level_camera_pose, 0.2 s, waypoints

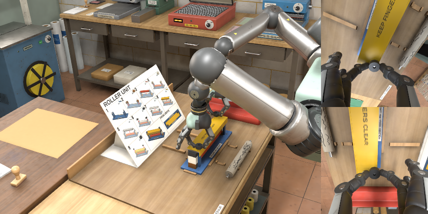R 200 842 1427, 0 100 0, -90 0 43, 21, tips 0 -20 144, 23 78 145, 0 18 146, -23 79 145. L 103 841 1189, 0 100 0, 98 0 -22, 21, tips 0 20 144, 23 -82 144, 0 -19 146, -23 -78 145. Base. Camera 1825, -3 49 87, 100 5 0
R550711607500600500410500543021t500500500i500500500m500500500r500500500 L526710547500600500598500478021t500500500i500500500m500500500r500500500 B500500500

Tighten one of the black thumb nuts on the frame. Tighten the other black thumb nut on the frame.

R550710607500600500409500541008i500501500 L526710547500600500598500482008t500501500r500500499
